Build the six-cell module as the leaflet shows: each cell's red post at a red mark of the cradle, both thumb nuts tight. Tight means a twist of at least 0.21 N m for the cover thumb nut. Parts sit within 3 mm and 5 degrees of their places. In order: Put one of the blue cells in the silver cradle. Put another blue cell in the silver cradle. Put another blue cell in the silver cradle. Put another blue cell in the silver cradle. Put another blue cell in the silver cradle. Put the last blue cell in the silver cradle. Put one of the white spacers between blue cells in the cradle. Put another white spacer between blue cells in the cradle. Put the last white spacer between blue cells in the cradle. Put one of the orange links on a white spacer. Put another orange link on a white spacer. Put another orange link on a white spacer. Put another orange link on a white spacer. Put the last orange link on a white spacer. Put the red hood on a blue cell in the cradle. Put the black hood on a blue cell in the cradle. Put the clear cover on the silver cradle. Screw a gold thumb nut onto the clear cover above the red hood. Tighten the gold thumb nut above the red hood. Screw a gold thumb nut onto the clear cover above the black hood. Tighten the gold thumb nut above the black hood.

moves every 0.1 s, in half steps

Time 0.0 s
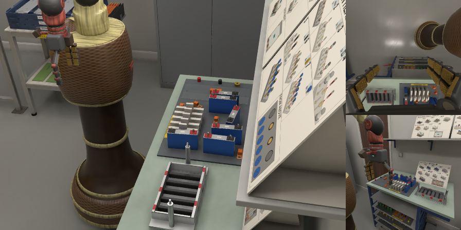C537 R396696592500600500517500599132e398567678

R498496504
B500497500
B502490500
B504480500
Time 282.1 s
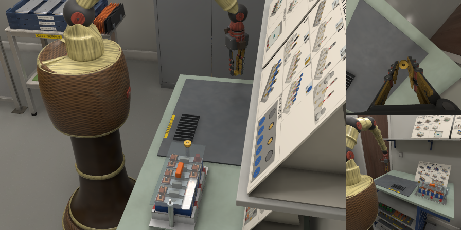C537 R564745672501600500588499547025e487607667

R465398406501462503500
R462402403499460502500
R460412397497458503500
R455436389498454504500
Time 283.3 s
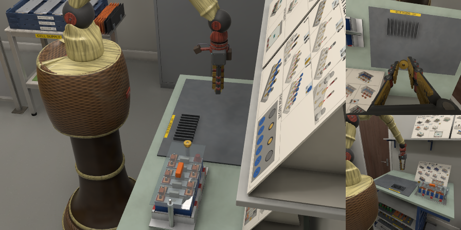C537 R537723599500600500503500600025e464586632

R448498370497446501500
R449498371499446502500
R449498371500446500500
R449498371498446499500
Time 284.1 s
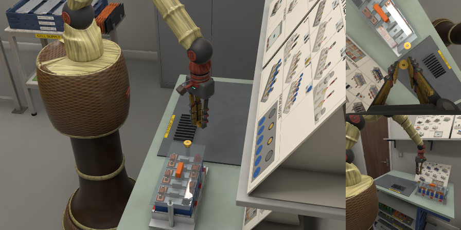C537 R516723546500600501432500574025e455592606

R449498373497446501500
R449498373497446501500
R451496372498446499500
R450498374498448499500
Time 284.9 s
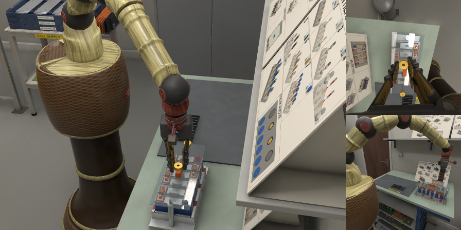C537 R496724492500600501400500506025e448611577

R456496391497454501500
R466496418496466498500
R477498448496476498500
R487500479
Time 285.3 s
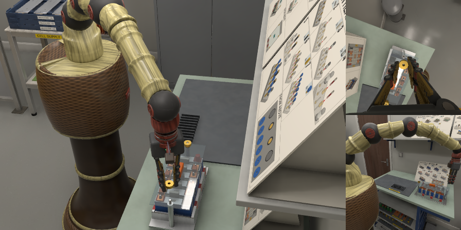C537 R490724476500600500401500483025e445623567

R495504498
R499506502
R499508502500500500500
hold
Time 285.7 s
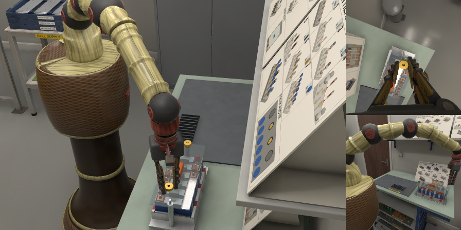C537 R490726476500600500401500483025e445625567

hold
hold
R498494505
hold
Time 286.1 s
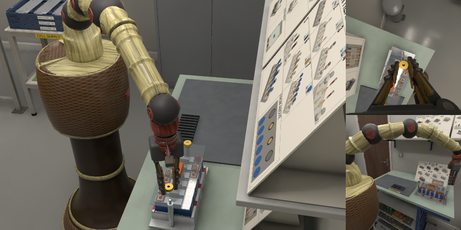C537 R490726476500600500401500483025e445625566

hold
R498496505
R498496510
hold
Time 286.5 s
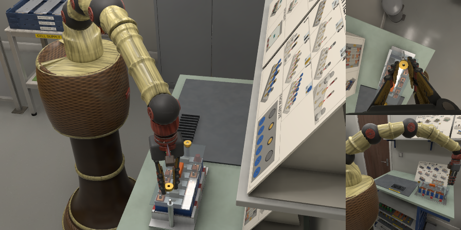C537 R490726477500600500401500483025e445624567

hold
hold
hold
R498502504
R498510505
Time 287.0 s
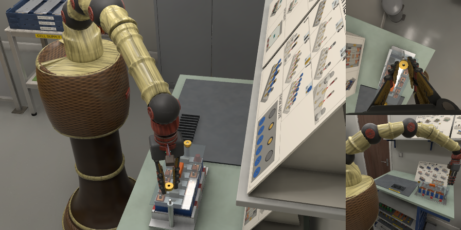C537 R490727477500600500401500483025e445624567

R499524506
R498536505
R498544505
R497542503
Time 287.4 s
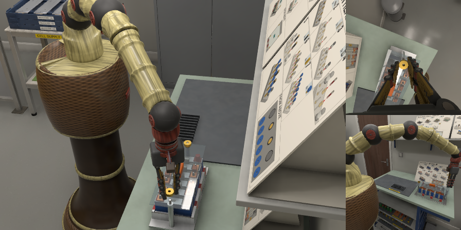C537 R490734477500600500401500483025e446628566

R498528504
R498514504
R498502504
R498498504
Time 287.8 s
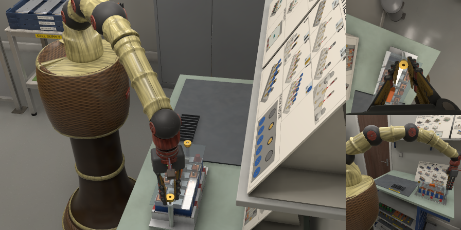C537 R490739477500600500401500483025e446630565

R498498504
R498498504
hold
R496496505
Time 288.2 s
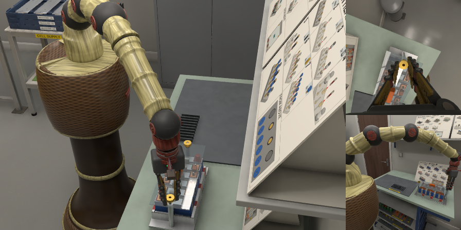C537 R490740477500600500401500483025e446631565

hold
R495496502
hold
R497498501
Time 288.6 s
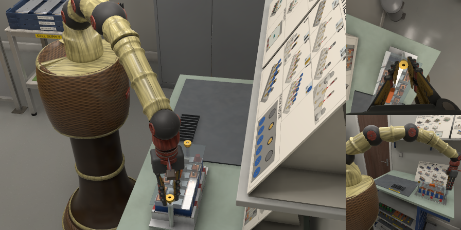C537 R490740477500600500401500483025e446631565

hold
R499498502
R499502502
R498506504
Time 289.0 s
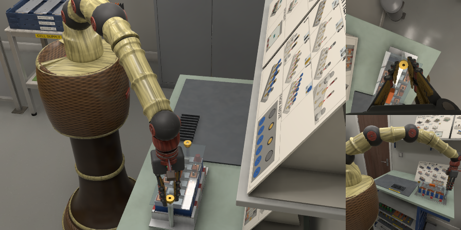C537 R490741477500600500401500483025e446632565

R498504504
hold
hold
R498502504500516500500
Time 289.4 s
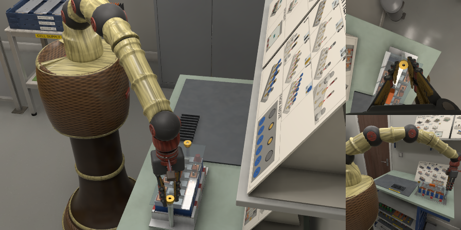C537 R490741477500600500401500483025e446632565

R498502504500538500500
R498502504500570500500
R498502504500598500500
R498502504500612500500
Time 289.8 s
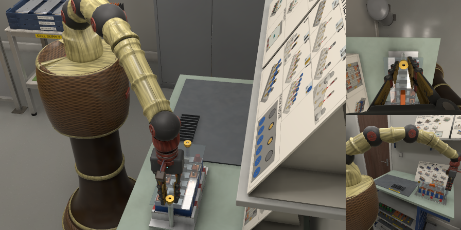C537 R490741477500600500404500527025e446632565

R498502504498616499500
R498502504498616499500
R500502504500616500500
R500502504500618500500
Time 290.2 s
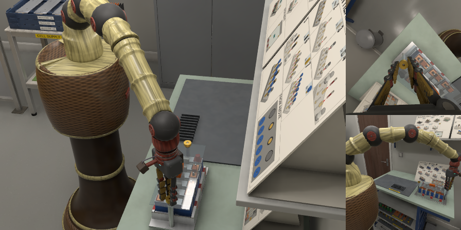C537 R490741477500600500454500589025e446632565

R500502504500618500500
R500502504500616500500
R500502504500616500500
R501502503498616499500
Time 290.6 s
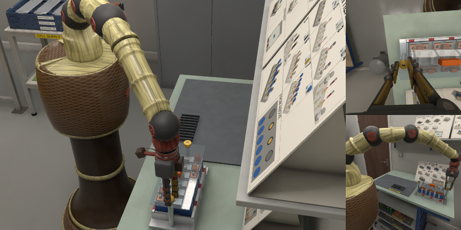C537 R490741477500600500534500594025e446632564

R501502503498616499500
R501502503498616499500
R501502503498618499500
R501502503498618499500
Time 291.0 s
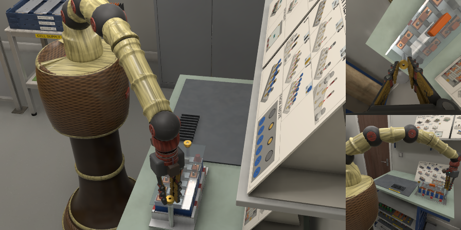C537 R490741477500600500592500539025e446632565

R501502503498616499500
R502502501498616499500
R502502501498616499500
R500502500498616499500
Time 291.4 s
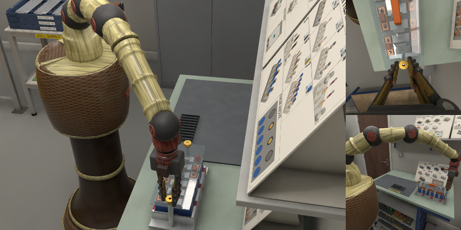C537 R490741477500600500591500459025e446633564

R500500500498616499500
R500500500498618499500
R500500500497618501500
R499500502497616501500
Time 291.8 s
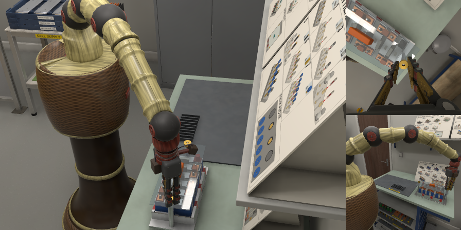C537 R490741477500600500531500405025e446633564

R499500502498616499500
R499500502498616499500
R497500501498614499500
R497500501498594499500
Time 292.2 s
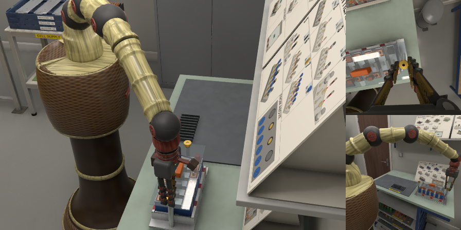C537 R490741477500600501453501412025e446633564

R497500501497568501510
R499500502497536501509
R499500502498514499500
hold
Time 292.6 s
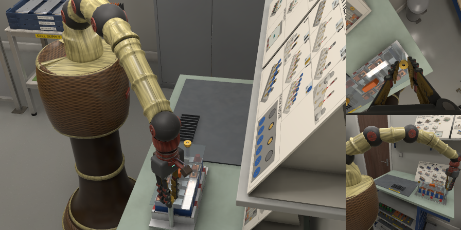C537 R490741477500600500428500431026e446632564

R497500503
hold
R497492507500498500500
R498494505500484500500
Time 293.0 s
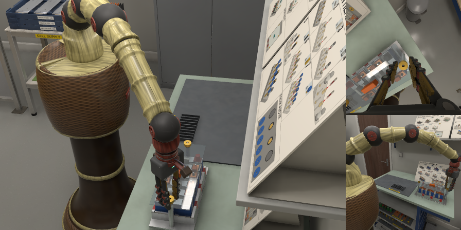C537 R490742477500600500428500431034e446632565

R498496504500464500500
R499496502500432500500
R498496504500404500500
R497496503500390500500
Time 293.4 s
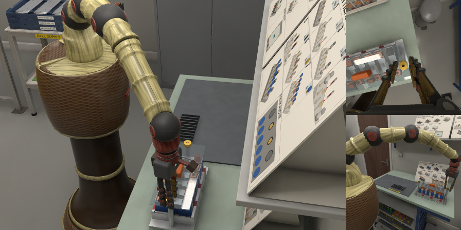C537 R490742477500600500465500406034e446632565

R496496505500388500500
R497494503500388500500
R498496504500388500500
R498496504500388500500
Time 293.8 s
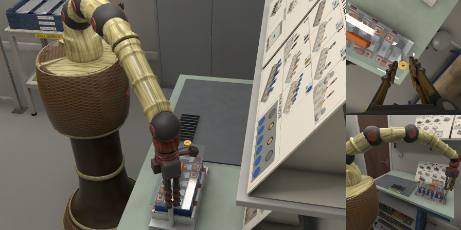C537 R490742477500600500543500410034e446632565

R498496504500388500500
R497494503501388498500
R497496503501388498500
R497496503500388500500
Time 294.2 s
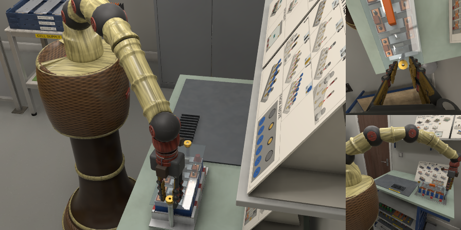C537 R490742477500600500595500468034e446632565

R498496504500388500500
R500496504500388500500
R498496504500388500500
R498496504500388500500
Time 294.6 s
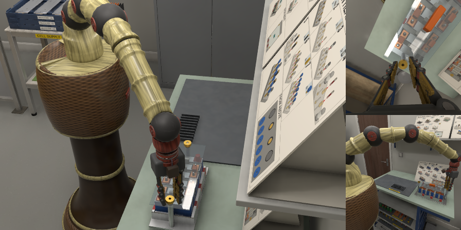C537 R490742477500600500589500546034e446632565

R497494503500388500500
R497494503500388500500
R497496503500388500500
R498496504500388500500
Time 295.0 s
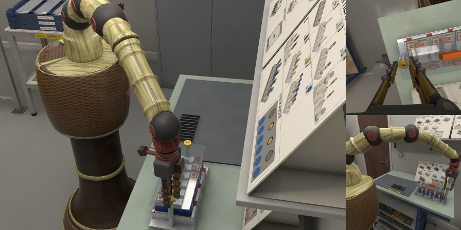C537 R490742477500600500529500596034e446632565

R498496504500388500500
R498496504500388500500
R498496504500388500500
R498496504501386498500
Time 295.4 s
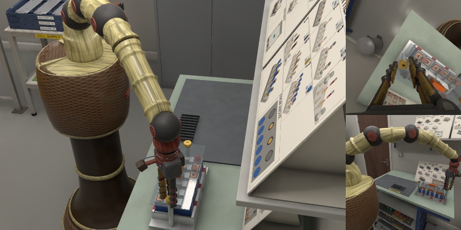C537 R490742477500600500451500587034e446632565

R498494504501390498500
R497496503500410500500
R497496503498436499500
R498496504498464499500
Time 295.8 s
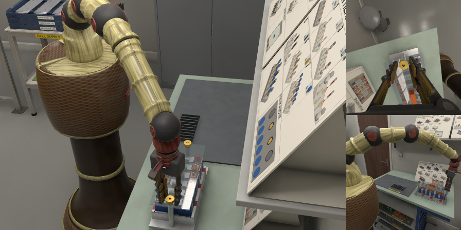C537 R490742477500600500408500540034e446632565

hold
hold
R497496503500502500481
hold
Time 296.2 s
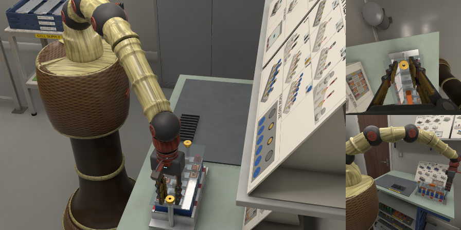C537 R490742477500600499406500535034e446632565

hold
hold
hold
hold
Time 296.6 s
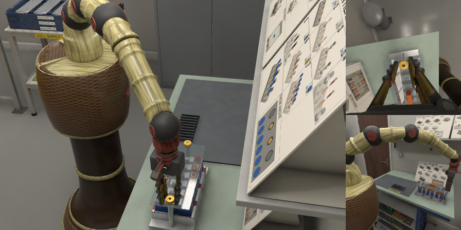C537 R490742477500600500406500535028e446632565

hold
hold
hold
hold
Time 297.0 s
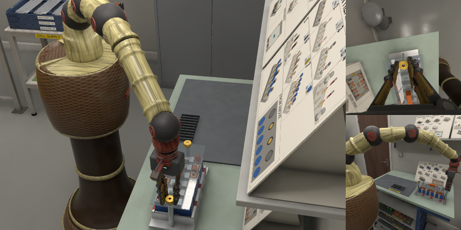C537 R490742477500600500406500535025e446632565

hold
hold
R501494503500516500500
R501494503500536500500
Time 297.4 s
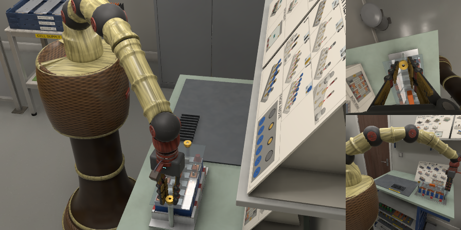C537 R490742477500600500409500542025e446632565

R501494503500568500500
R499494502500596500500
R499494502498612499500
R499494502498614499500
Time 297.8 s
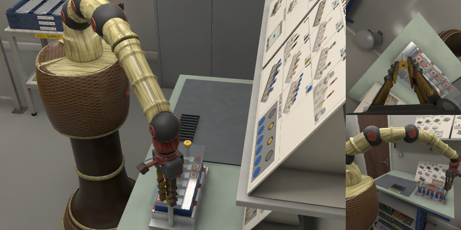C537 R490742477500600500455500589025e446632565

R501494503498614499500
R501494503498614499500
R501494503498614499500
R501494503498614499500
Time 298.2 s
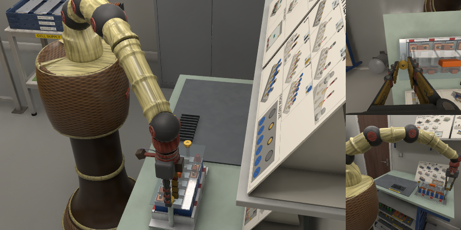C537 R490742477500600500533500595025e446632565

R501494503498614499500
R499494502498614499500
R499494502498614499500
R499494502497614501500
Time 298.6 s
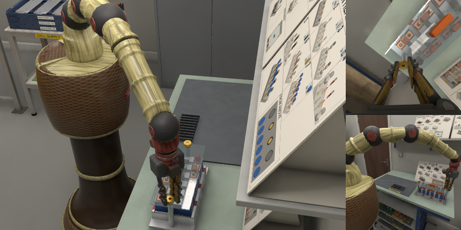C537 R490742477500600500591500542025e446632565

R499494502499614502500
R499494502499612502500
R499494502498614499500
R499494502497614501500
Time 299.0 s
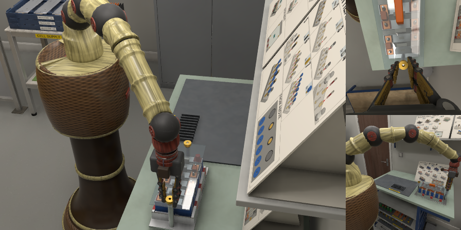C537 R490742477500600500593500464025e446632565

R499494502499614502500
R499492502498612499500
R499492502498612499500
R499492502500612500500
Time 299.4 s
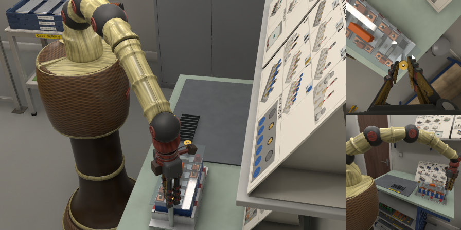C537 R490742477500600500539500408025e446632565

R499492502498614499500
R499492502498614499500
R499492502500612500500
R499492502499608502500
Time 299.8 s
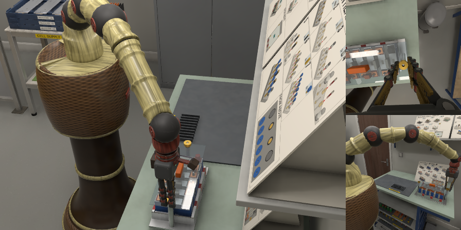C537 R490742477500600500460500408025e446632564

R498492504497590501500
R498492504498566499510
R498492504498536499509
hold
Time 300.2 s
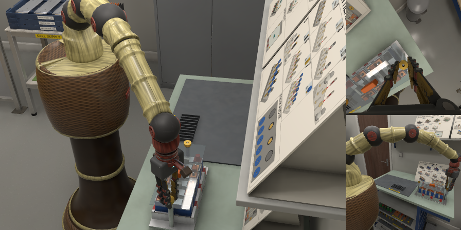C537 R490742477500600500427500431025e446632565

hold
R498492504500500500500
hold
R497498503500498500500
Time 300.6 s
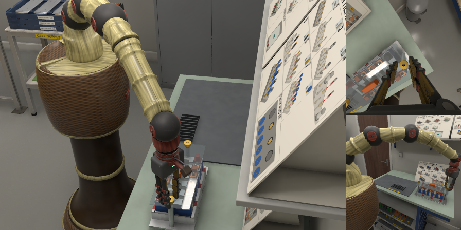C537 R490742477500600500427500431034e446632565

R497498501500484500500
R497498503500464500500
R498498504500432500500
R498496504500404500500
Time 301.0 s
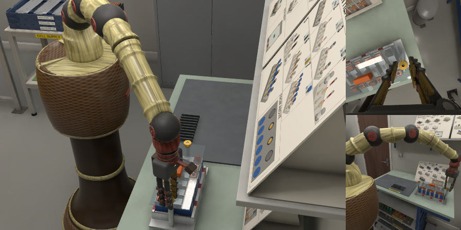C537 R490742477500600500455500411034e446632565

R498496504500390500500
R498496505500388500500
R496496505500388500500
R497496503500388500500
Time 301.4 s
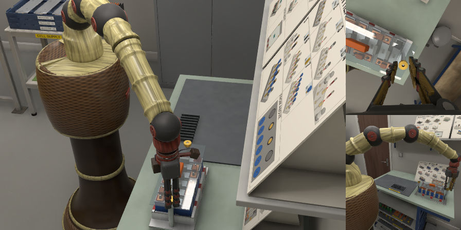C537 R490742477500600500533500406034e446632565

R497496503501388498500
R498496504501386498500
R498494504500386500500
R498494504500388500500
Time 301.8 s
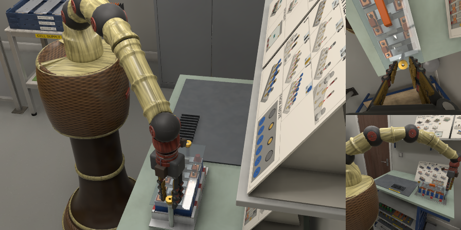C537 R490742477500600500591500459034e446632565

R498496504500388500500
R497496503500388500500
R497496503500388500500
R498496504500388500500
